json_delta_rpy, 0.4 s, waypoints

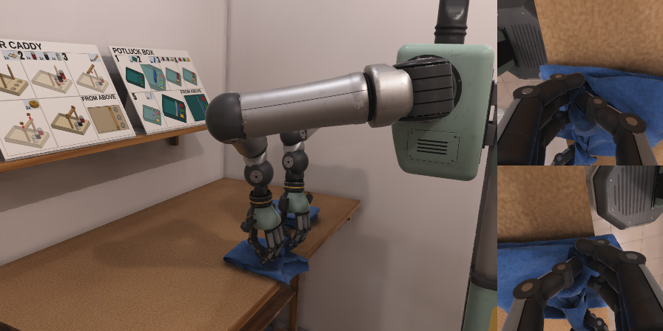R 417 -54 855, -6 12 -99, -99 13 8, 0, tips 0 -5 143, 23 4 145, 0 12 148, -23 5 145. L 437 81 855, -9 -9 -99, 99 -14 -7, 1, tips 0 5 143, 23 -5 144, 0 -14 148, -23 -5 145. Base. Camera -44 1119 1363, 45 -86 -22, -88 -47 4

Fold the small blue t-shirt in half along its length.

{"right": {"position": {"x": -4.0, "y": 1.3, "z": -15.5}, "rotation": {"roll": 0.2, "pitch": 1.3, "yaw": 0.0}, "thumb": {"thumb_x": 0.0, "thumb_y": 4.9, "thumb_z": -2.1}, "index": {"index_x": 0.0, "index_y": -0.4, "index_z": -0.1}, "middle": {"middle_x": 0.0, "middle_y": -9.1, "middle_z": -3.3}, "ring": {"ring_x": 0.0, "ring_y": -1.4, "ring_z": -0.6}}, "left": {"position": {"x": -2.1, "y": -1.3, "z": -15.1}, "rotation": {"roll": 0.1, "pitch": 1.4, "yaw": -0.4}, "grip": 0.00, "thumb": {"thumb_x": 0.0, "thumb_y": -5.1, "thumb_z": -2.3}, "index": {"index_x": 0.0, "index_y": 0.1, "index_z": 0.1}, "middle": {"middle_x": 0.0, "middle_y": 9.9, "middle_z": -3.9}, "ring": {"ring_x": 0.0, "ring_y": 0.3, "ring_z": -0.1}}}
